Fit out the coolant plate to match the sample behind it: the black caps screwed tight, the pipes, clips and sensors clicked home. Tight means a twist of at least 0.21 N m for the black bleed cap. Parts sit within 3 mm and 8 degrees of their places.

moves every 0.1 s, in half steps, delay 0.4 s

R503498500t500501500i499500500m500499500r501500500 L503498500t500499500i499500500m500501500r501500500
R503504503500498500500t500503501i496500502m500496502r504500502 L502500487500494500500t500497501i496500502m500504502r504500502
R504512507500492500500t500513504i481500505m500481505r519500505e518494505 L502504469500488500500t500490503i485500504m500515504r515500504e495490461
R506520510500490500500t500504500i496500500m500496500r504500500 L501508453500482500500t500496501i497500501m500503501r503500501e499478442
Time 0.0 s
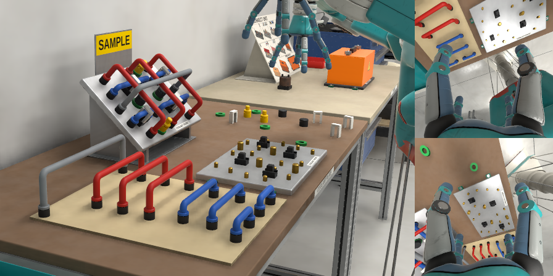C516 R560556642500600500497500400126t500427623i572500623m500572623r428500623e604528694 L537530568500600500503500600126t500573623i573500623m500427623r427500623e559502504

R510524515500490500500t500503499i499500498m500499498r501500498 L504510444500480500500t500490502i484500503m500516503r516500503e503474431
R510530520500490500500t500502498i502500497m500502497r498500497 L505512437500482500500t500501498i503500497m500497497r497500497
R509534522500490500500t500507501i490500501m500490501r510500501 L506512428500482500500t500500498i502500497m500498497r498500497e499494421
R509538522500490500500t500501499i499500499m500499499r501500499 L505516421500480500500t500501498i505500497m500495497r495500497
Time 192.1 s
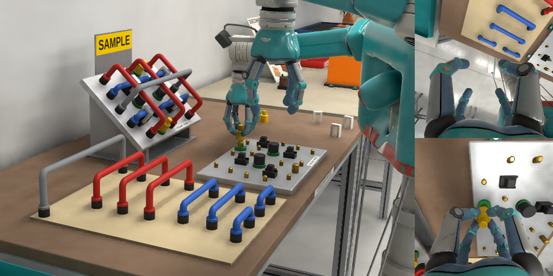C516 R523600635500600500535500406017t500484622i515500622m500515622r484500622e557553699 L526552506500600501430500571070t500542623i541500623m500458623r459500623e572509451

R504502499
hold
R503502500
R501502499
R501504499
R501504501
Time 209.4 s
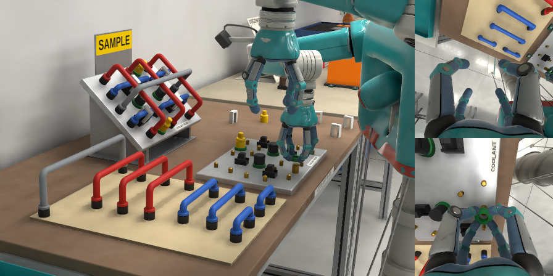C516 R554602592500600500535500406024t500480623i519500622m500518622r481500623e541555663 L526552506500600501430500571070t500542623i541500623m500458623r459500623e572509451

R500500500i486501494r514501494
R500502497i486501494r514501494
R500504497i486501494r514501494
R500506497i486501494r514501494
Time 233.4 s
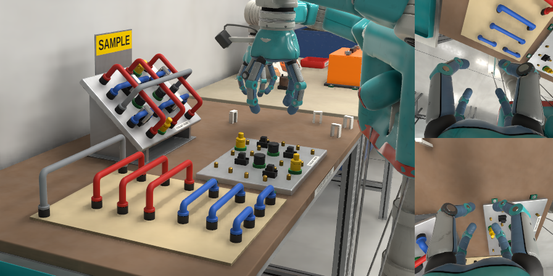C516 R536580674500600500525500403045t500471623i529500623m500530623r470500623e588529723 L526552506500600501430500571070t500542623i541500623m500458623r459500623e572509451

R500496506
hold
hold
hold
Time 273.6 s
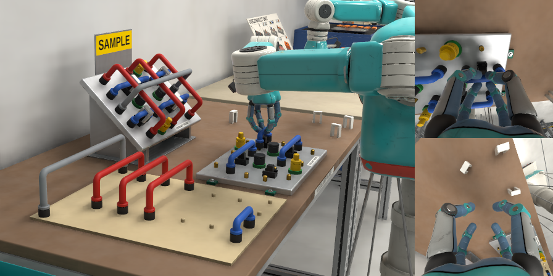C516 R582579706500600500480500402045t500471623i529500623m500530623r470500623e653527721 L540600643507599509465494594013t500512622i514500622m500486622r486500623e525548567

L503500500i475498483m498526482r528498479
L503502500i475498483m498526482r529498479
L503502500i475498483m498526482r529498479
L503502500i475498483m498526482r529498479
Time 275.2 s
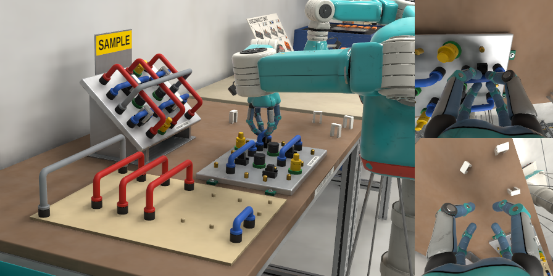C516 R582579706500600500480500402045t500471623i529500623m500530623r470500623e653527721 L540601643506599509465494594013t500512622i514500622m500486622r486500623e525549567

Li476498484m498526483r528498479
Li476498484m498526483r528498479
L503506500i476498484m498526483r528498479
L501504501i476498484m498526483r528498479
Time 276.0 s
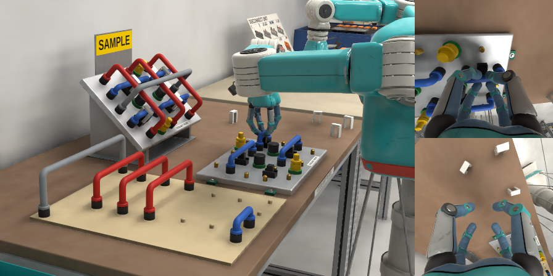C516 R582579706500600500480500402045t500471623i529500623m500530623r470500623e653527721 L540601643507599509465494594013t500512622i514500622m500486622r486500623e525549567

Lt499487493i477497485m498525483r528498479
Li477497485m498524483r527498479
Lt499488494i478497486m498524484r527497480
Lt499488494i478497486m498524484r527497480
Lt499488494i478497486m498524484r527497480
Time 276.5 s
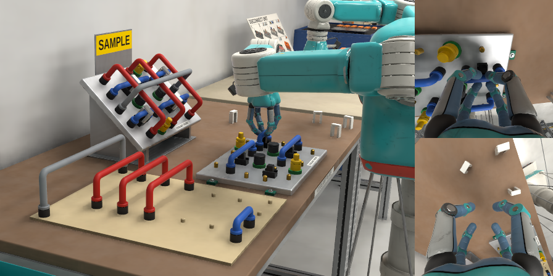C516 R582579706500600500480500402045t500471623i529500623m500530623r470500623e653527721 L540601643507599509465494594013t500512622i514500622m500486622r486500623e525549567

Lt499488494i478497486m498524484r527497480
L501496499t499488494i478497486m497523484r527497480
Li478497486m497523484r527497480
Li478497486m497523484r527497480
Li478497486m497523484r527497480
Lt499490495i481498489m498520487r523498484
Lt500496498i492499496m499509495r511499494
Lt500501500i501500500m500499500r499500500
Lt500502500i502500500m500498500r498500500
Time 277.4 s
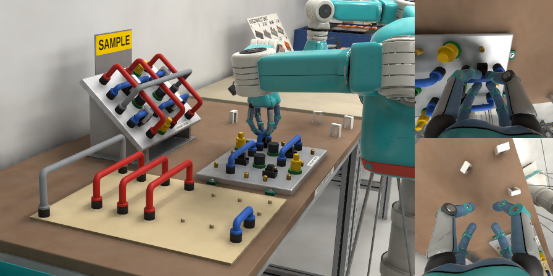C516 R582579706500600500480500402045t500471623i529500623m500530623r470500623e653527721 L540601643507599509465494594013t500513622i514500622m500486622r486500623e525549567

Lt500503500i503500500m500497500r497500500
Lt500504500i504500500m500496500r496500500
Lt500512501i511500501m500489501r488500500
Lt500514501i513500501m500487501
Lt500510501i510500501m500492501r492500500
Lt500503500i503500500m500497500
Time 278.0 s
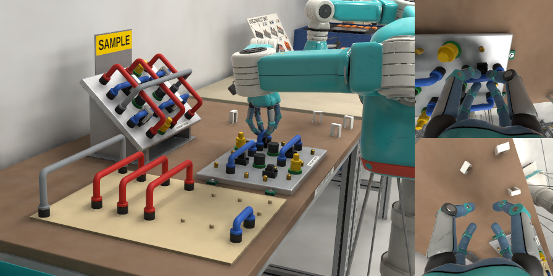C516 R582579706500600500480500402045t500471623i529500623m500530623r470500623e653527721 L540601643507599509465494593019t500516622i517500622m500483622r483500623e525549567

hold
Li499500500
Lt500499500
hold
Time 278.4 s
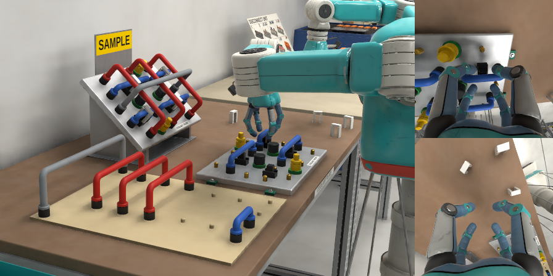C516 R582579706500600500480500402045t500471623i529500623m500530623r470500623e653527721 L540601643507599509465494593041t500527623i527500623m500473623r473500623e525549567

hold
L503476500
L503456500
L500444494
L500446484
L496458466
L492472446
L490486431499500501500
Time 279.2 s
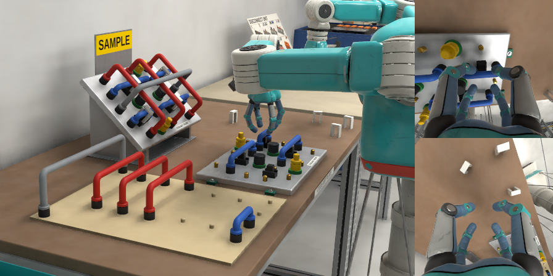C516 R582579706500600500480500402045t500471623i529500623m500530623r470500623e653527721 L540597643507599509465494593040t500527623i527500623m500473623r473500623e525546567

L489494424
L491498420497500500500
L491496417497500500500
L488496411496500501500
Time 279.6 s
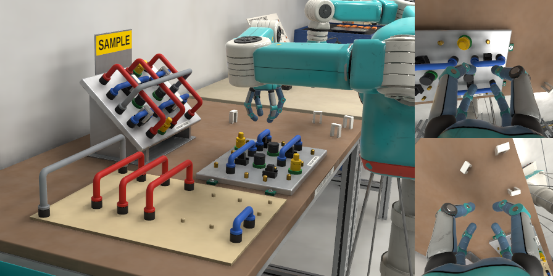C516 R582579706500600500480500402045t500471623i529500623m500530623r470500623e653527721 L538589634507599509465494593040t500527623i527500623m500473623r473500623e518543558

L486496408
L487496407499500501500
L487498407499500501500t500501500
L486498406
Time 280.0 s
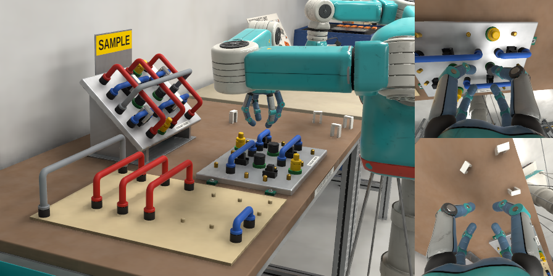C516 R582579706500600500480500402045t500471623i529500623m500530623r470500623e653527721 L536589620506600508465495594040t500527623i527500623m500473623r473500623e512544546

L486498406496500501500
L485496401
L486496400i501500500m500499500r499500500
L485498398499500501500
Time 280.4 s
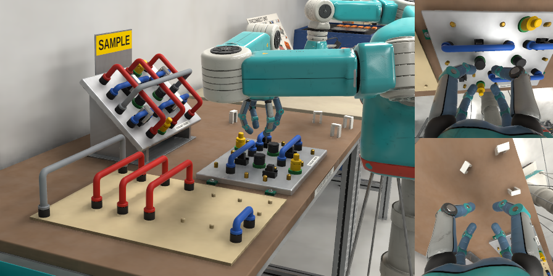C516 R582579706500600500480500402045t500471623i529500623m500530623r470500623e653527721 L532589600505600507465495594040t500527623i527500623m500473623r473500623e508544528

L484498400497500503500
L483498403
L483496405496500501500
L485496404
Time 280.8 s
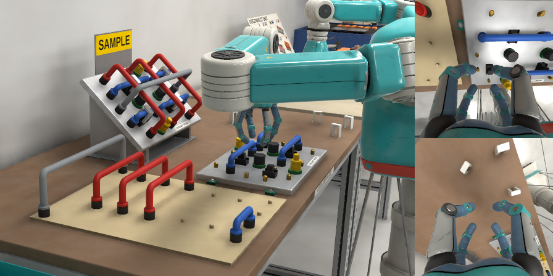C516 R582579706500600500480500402045t500471623i529500623m500530623r470500623e653527721 L529589579504600505465496594041t500528623i527500623m500473623r473500623e508543506

L486496406
L487496407499500501500
L487496407497500503500
L487494413
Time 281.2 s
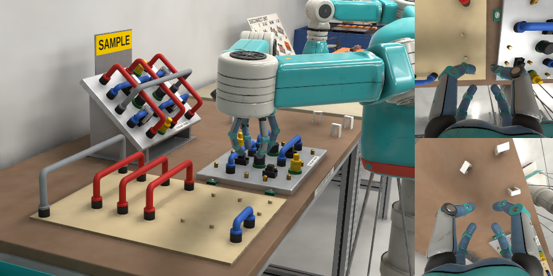C516 R582579706500600500480500402045t500471623i529500623m500530623r470500623e653527721 L524589555502600503465498594042t500528623i528500623m500472623r472500623e518538479

L488494417497500500500
L488494423
L490498426499500501500
L494504433497500503500
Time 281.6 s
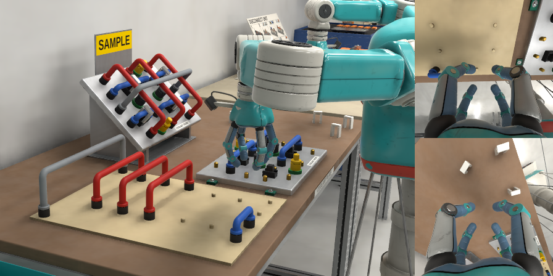C516 R582579706500600500480500402045t500471623i529500623m500530623r470500623e653527721 L521589538501600502465498594042t500528623i528500623m500472623r472500623e528531464

L494512442
L494528460499500501500
L497540476
L498542489
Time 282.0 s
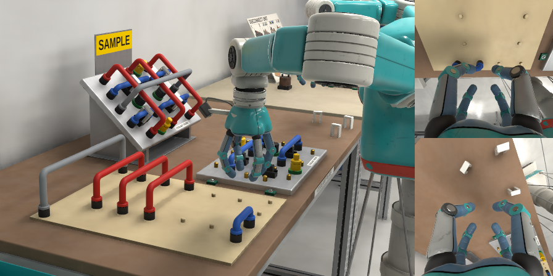C516 R582579706500600500480500402045t500471623i529500623m500530623r470500623e653527721 L518589519501600501465500594042t500528623i528500623m500472623r472500623e547518453

L499538496
L500532500
L503526500
L500516500
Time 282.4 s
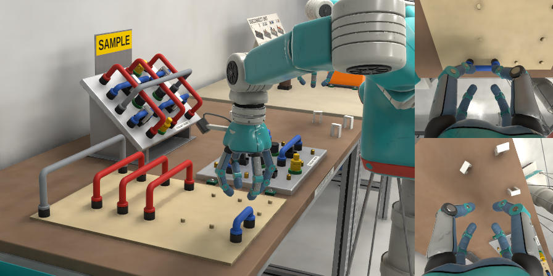C516 R582579706500600500480500402045t500471623i529500623m500530623r470500623e653527721 L517596511500600500465500594042t500528623i528500623m500472623r472500623e549517452

L500508500
hold
L501498499
hold
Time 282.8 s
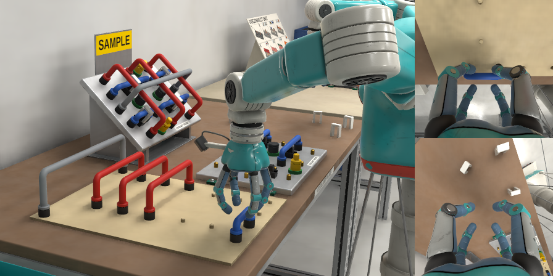C516 R582579706500600500480500402045t500471623i529500623m500530623r470500623e653527721 L517602511500600500465500594042t500528623i528500623m500472623r472500623e547520452

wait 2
L501500499
L503504497t500496500i496500500m500504500r504500500
Lt500488500i488500500m500511500r512500500
L501500499m500511500r512500500
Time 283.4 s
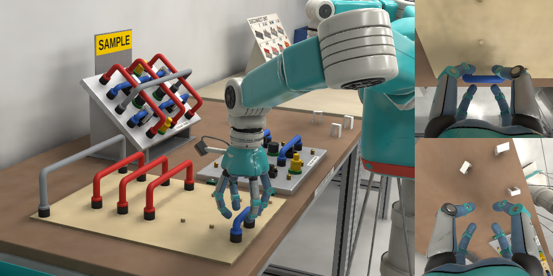C516 R582579706500600500480500402045t500471623i529500623m500530623r470500623e653527721 L517604511500600500465500594042t500528623i528500623m500472623r472500623e547521452

Lt500489500i488500500m500512500r512500500
Lt500496498i494500497m500506497r507500497
Lt500487492i481500489m500519489r520500488
Lt500478485i470500478m500530478r531500477
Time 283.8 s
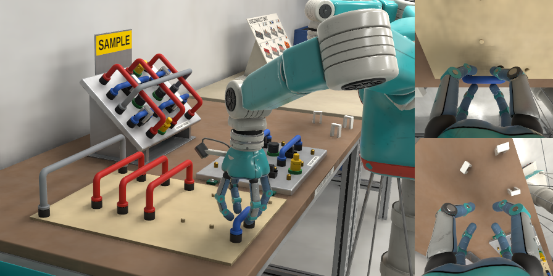C516 R582579706500600500480500402045t500471623i529500623m500530623r470500623e653527721 L517605511500600500465500594026t500519623i520500623m500479623r480500624e547521452

Lt500476483i468500475m500532475r533500473
Lm500532476r533500474
Lt500477484i469500476
hold
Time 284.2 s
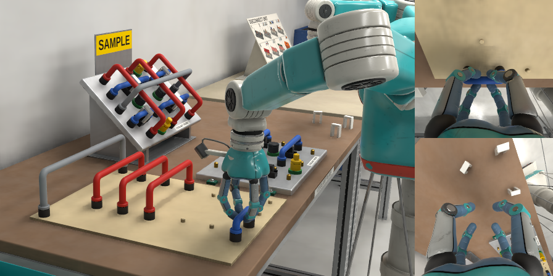C516 R582579706500600500480500402045t500471623i529500623m500530623r470500623e653527721 L517605511500600500465500594018t500515622i515500622m500484622r484500622e547521452

L501494499
L501490499
L501484499
L503472500
L501460501
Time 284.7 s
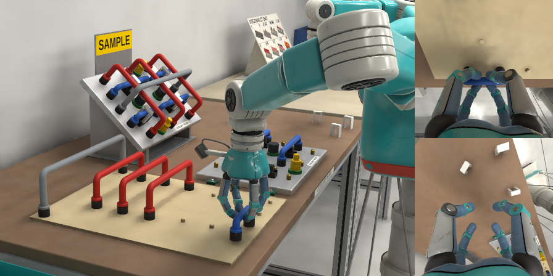C516 R582579706500600500480500402045t500471623i529500623m500530623r470500623e653527721 L517605511500600500465500594015t500514621i514500621m500485621r485500621e547521452

L502448506
L505442514
L511450536
L518466559
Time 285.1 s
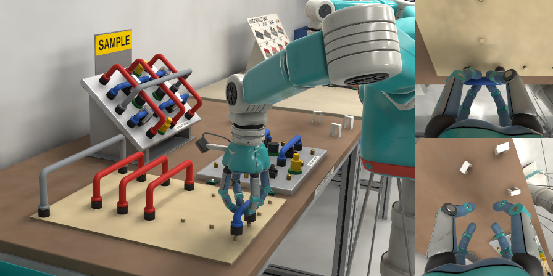C516 R582579706500600500480500402045t500471623i529500623m500530623r470500623e653527721 L517600511500600500465500594015t500514621i514500621m500485621r485500621e549518452

L521482578
L520490586e419558542
L524494591
L528494592
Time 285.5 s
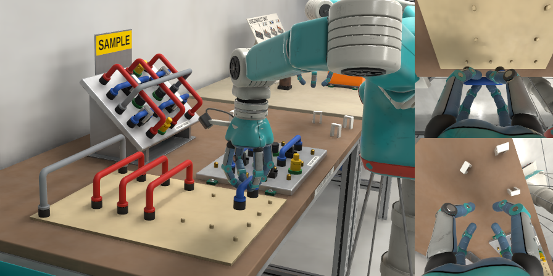C516 R582579706500600500480500402045t500471623i529500623m500530623r470500623e653527721 L519590518500600500465500594015t500514621i514500621m500485621r485500621e546519453

L529498597
L529500597
L529498597
L528496595
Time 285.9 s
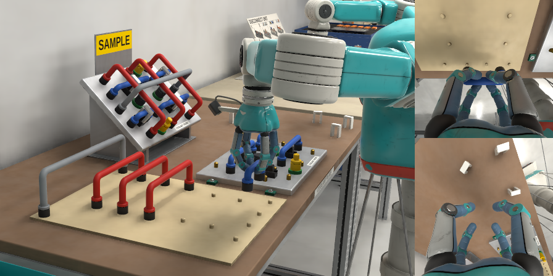C516 R582579706500600500480500402045t500471623i529500623m500530623r470500623e653528721 L524589535500600499465500594015t500514621i514500621m500485621r485500621e533529461

L525496592
L523498589
L522496585
L521498578
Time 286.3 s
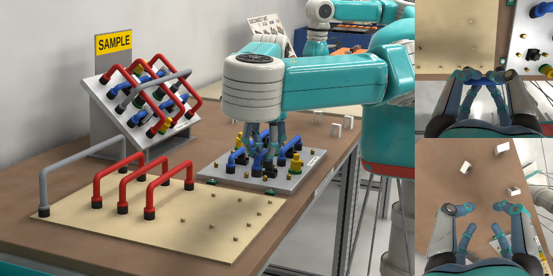C516 R582579706500600500480500402045t500471623i529500623m500530623r470500623e653528721 L531590558500600499465501594015t500514621i514500621m500485621r485500621e513542488

L519506566
L516518555
L511528533
L505532514
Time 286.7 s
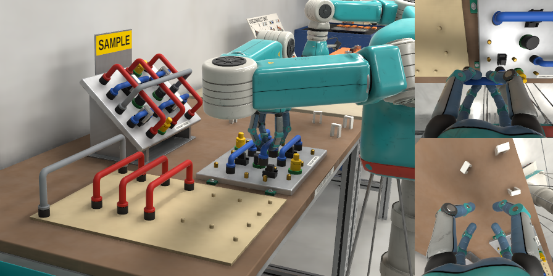C516 R582579706500600500480500402045t500471623i529500623m500530623r470500623e653528721 L536590576500600499465501594015t500514621i514500621m500485621r485500621e508546510

L503526500i469501476m499531477r533501474
L501514499i469501476m499531477r533501474
L501506499i469501476m499531477r533501474
Lt500477484i469501477r533501475
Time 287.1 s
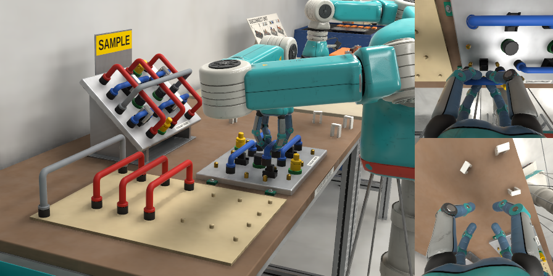C516 R582579706500600500480500402045t500471623i529500623m500530623r470500623e653528721 L538595584500600499465501594015t500514621i514500621m500485621r485500621e508549519

Li469501477r532501475
Li470501476m499531477r533501474
Li470502476m499531477r533501474
Li470502477r533502475
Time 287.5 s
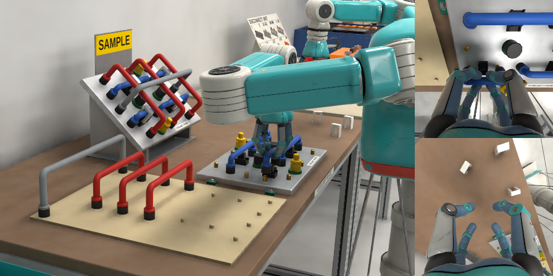C516 R582579706500600500480500402045t500471623i529500623m500530623r470500623e653528721 L538598584500600500465500594015t500514621i514500621m500485621r485500621e508551519

Li470502477m499531477r533502474
L500498497i470502477m499531477r533502474
L499500499i470502477m499531477r533502474
L499500499i470502477m499531477r533502474
L500500500i470502477m499531477r533502474
L501502499500498500500i470502477m499531477r533502474
L501504499t500477483i470502477m499531477r533502474
